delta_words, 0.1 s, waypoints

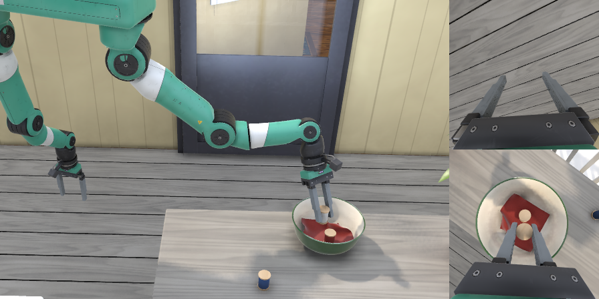R 297 956 1113, 23 90 -38, -86 0 -52, 29. L -531 1238 1533, 0 100 0, -95 0 30, 80. Base. Camera 1644, 1 56 83, 100 -2 0

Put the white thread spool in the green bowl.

R down 40 close 29 L right 0 B500500500
